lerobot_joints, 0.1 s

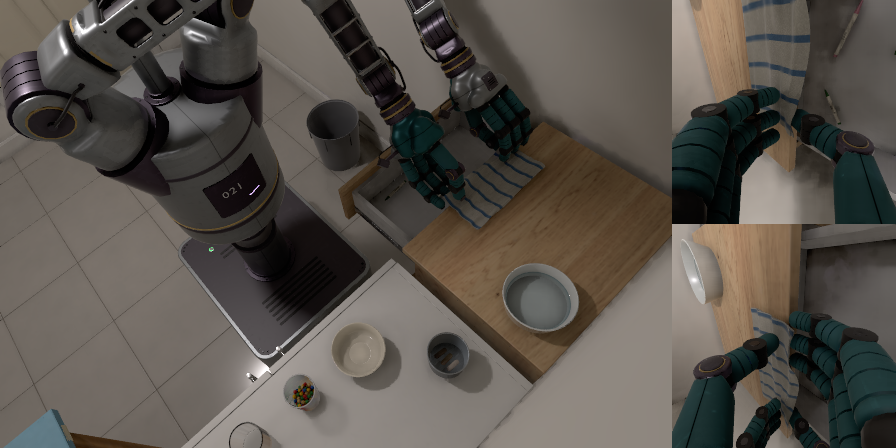R joints -71 85 -8 95 -92 41 -26, 512 411 174, 72 1 -69, -69 0 -72, 14, tips 0 -22 232, 37 20 234, 0 20 234, -37 21 234. L joints 112 68 61 120 35 -16 -134, 517 617 172, 72 0 -69, -69 1 -72, 13, tips 0 23 232, 37 -19 235, 0 -19 235, -37 -19 235. Torso joints 175. Camera 924 -135 1220, -46 22 -86, 65 74 -15
{"right_j1.pos": -71.2, "right_j2.pos": 84.8, "right_j3.pos": -7.5, "right_j4.pos": 94.8, "right_j5.pos": -92.3, "right_j6.pos": 41.5, "right_j7.pos": -26.1, "right_grip.pos": 7, "right_thumb_x.pos": 0.0, "right_thumb_y.pos": -22.3, "right_thumb_z.pos": 231.7, "right_index_x.pos": 36.8, "right_index_y.pos": 19.6, "right_index_z.pos": 234.4, "right_middle_x.pos": 0.0, "right_middle_y.pos": 19.8, "right_middle_z.pos": 234.4, "right_ring_x.pos": -36.8, "right_ring_y.pos": 21.1, "right_ring_z.pos": 234.2, "left_j1.pos": 111.6, "left_j2.pos": 68.4, "left_j3.pos": 61.5, "left_j4.pos": 119.6, "left_j5.pos": 34.5, "left_j6.pos": -15.8, "left_j7.pos": -133.6, "left_grip.pos": 6, "left_thumb_x.pos": 0.0, "left_thumb_y.pos": 22.5, "left_thumb_z.pos": 232.1, "left_index_x.pos": 36.8, "left_index_y.pos": -18.6, "left_index_z.pos": 234.6, "left_middle_x.pos": 0.0, "left_middle_y.pos": -18.6, "left_middle_z.pos": 234.6, "left_ring_x.pos": -36.8, "left_ring_y.pos": -19.3, "left_ring_z.pos": 235.0, "t1.pos": 174.6}

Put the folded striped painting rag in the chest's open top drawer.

{"right_j1.pos": -71.3, "right_j2.pos": 84.9, "right_j3.pos": -7.4, "right_j4.pos": 94.8, "right_j5.pos": -92.1, "right_j6.pos": 41.6, "right_j7.pos": -26.0, "right_grip.pos": 3, "right_thumb_x.pos": 0.0, "right_thumb_y.pos": -17.3, "right_thumb_z.pos": 231.7, "right_index_x.pos": 36.9, "right_index_y.pos": 14.6, "right_index_z.pos": 234.4, "right_middle_x.pos": 0.0, "right_middle_y.pos": 14.8, "right_middle_z.pos": 234.4, "right_ring_x.pos": -36.9, "right_ring_y.pos": 17.1, "right_ring_z.pos": 234.2, "left_j1.pos": 111.9, "left_j2.pos": 68.4, "left_j3.pos": 61.4, "left_j4.pos": 119.8, "left_j5.pos": 34.3, "left_j6.pos": -15.7, "left_j7.pos": -133.6, "left_grip.pos": 2, "left_thumb_x.pos": 0.0, "left_thumb_y.pos": 16.5, "left_thumb_z.pos": 232.1, "left_index_x.pos": 36.9, "left_index_y.pos": -13.6, "left_index_z.pos": 234.6, "left_middle_x.pos": 0.0, "left_middle_y.pos": -13.6, "left_middle_z.pos": 234.6, "left_ring_x.pos": -36.9, "left_ring_y.pos": -13.3, "left_ring_z.pos": 235.0, "t1.pos": 174.6}
